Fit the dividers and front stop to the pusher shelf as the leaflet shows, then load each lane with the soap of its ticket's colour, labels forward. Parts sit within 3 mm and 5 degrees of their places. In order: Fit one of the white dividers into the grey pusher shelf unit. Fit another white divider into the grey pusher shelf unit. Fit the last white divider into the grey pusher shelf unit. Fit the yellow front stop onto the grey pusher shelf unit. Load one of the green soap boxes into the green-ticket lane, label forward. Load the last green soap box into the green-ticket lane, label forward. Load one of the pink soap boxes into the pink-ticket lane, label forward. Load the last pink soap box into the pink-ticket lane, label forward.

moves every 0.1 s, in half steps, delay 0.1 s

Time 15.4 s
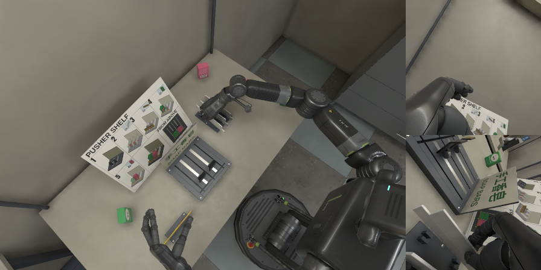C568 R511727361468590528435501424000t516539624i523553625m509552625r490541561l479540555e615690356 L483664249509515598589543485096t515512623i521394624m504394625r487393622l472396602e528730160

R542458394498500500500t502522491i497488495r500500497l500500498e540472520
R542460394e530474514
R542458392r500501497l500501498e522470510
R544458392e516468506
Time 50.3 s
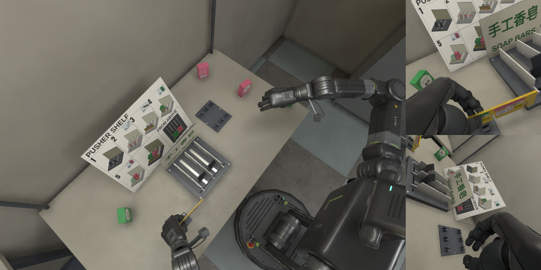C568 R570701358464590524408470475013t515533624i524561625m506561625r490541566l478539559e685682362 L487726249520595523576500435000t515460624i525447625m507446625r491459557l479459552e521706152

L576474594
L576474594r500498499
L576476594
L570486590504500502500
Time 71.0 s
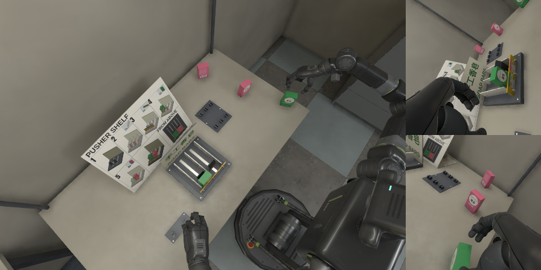C568 R614716390488597478410499544050t515514625i524579626m506580625r490541566l478539559e705684350 L498701242471590531489530405039t515481624i524426625m506426625r490460566l479461560e538668134

R502496498500542502500
R500496498498542502500
R500498500498544504500
R500498500498544504500
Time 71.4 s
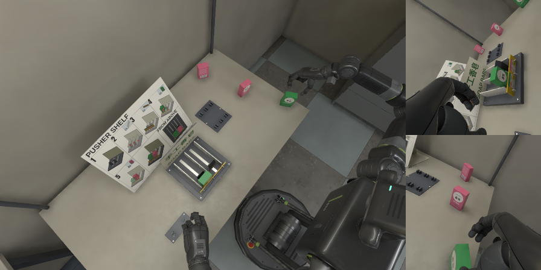C568 R614715389481596481426498568050t515514625i524579626m506580625r490541566l478539559e709685347 L498701242471590531489530405039t515481624i524426625m506426625r490460566l479461560e538668134

R502498498498544504500
R502498498498542502500
R502498498498542502500
R500498498498544502500
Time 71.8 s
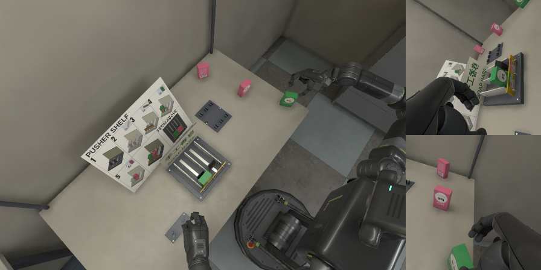C568 R614715390474596487448498586050t515514625i524579626m506580625r490541566l478539559e711685345 L498701242471590531489530405039t515481624i524426625m506426625r490460566l479461560e538668134

R500498498498544502500
R500498498498544502500
R500498498498542502500
R500498498498542502500
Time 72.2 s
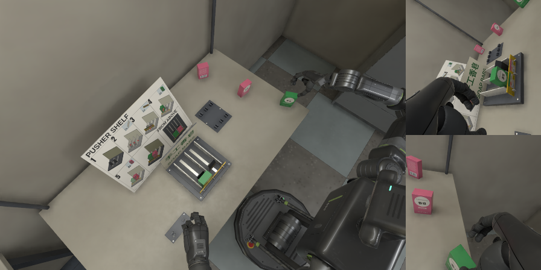C568 R614715389469595494475498597050t515514625i524579626m506580625r490541566l478539559e710685346 L498701242471590531489530405039t515481624i524426625m506426625r490460566l479461560e538668134

R500498498498542502500
R498498498498542504500
R500498498498544504500
R500500498498542502500
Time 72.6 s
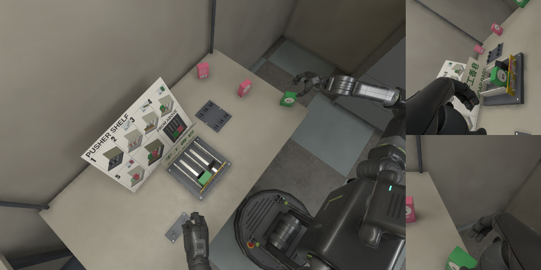C568 R614714389467594502503499600050t515514625i524579626m506580625r490541566l478539559e707684349 L498701242471590531489530405039t515481624i524426625m506426625r490460566l479461560e538668134

R500510500500534500500
R498520500500522500500
R500518500
R500508500500504500500
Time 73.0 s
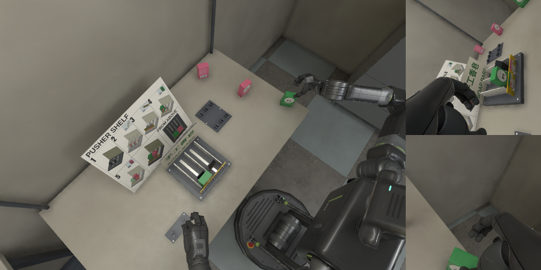C568 R614717389467594509523499597050t515514625i524579626m506580625r490541566l478539559e703683352 L497701242471590531489530405039t515481624i524426625m506426625r490460566l479461560e538668134

hold
hold
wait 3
R498500502
hold
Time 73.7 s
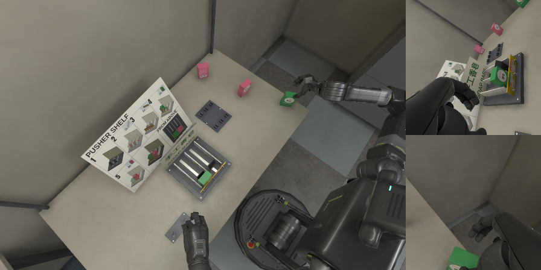C568 R614717389467594509524499597050t515514625i524579626m506580625r490541566l478539559e702683352 L497701242471590531489530405039t515481624i524426625m506426625r490460566l479461560e538668134

R498500500498500500500
hold
R500498500
hold
R500512500
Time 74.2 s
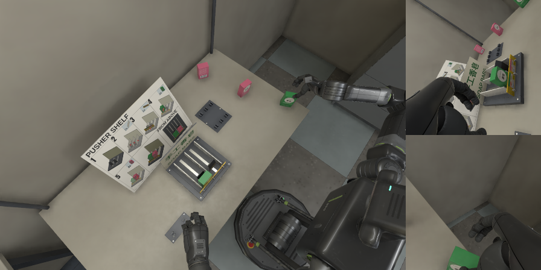C568 R614717390467594508524500597050t515514625i524579626m506580625r490541566l478539559e702683353 L497701242471590531489530405039t515481624i524426625m506426625r490460566l479461560e538668134

R498534498
R498554498500498500500
R498556498
R500544500
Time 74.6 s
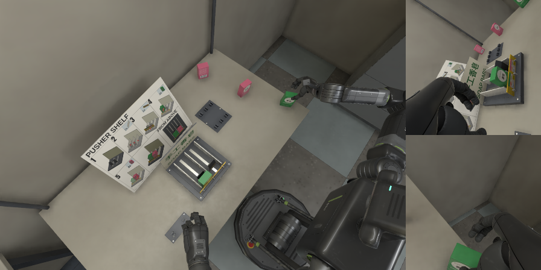C568 R614723389467594508523500597050t515514625i524579626m506580625r490541566l478539559e702684352 L497701242471590531489530405039t515481624i524426625m506426625r490460566l479461560e538668134

R500522500
R500508500
R500500500
hold
